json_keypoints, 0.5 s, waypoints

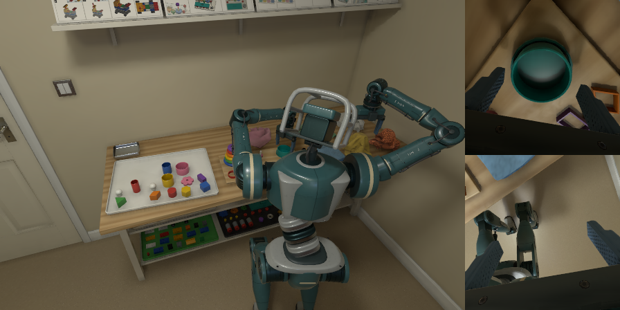R 285 -303 289, 0 0 -100, 0 -100 0, 110. L 494 -6 70, 0 0 -100, -75 -66 0, 94. Base. Camera -743 277 909, 81 1 -59, 0 -100 -1
{"right": {"points": [285.3, -303.5, 409.0, 285.5, -238.5, 289.0, 285.2, -368.5, 289.0]}, "left": {"points": [494.2, -5.8, 190.2, 451.7, -43.9, 70.3, 536.8, 31.8, 70.1]}, "base": [0.0, 0.0, 0.000]}

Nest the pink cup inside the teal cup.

{"right": {"points": [285.2, -303.5, 409.0, 285.4, -238.5, 289.0, 285.2, -368.5, 289.0]}, "left": {"points": [493.8, -4.2, 229.9, 451.3, -42.3, 110.0, 536.4, 33.3, 109.8]}, "base": [0.0, 0.2, 0.000]}
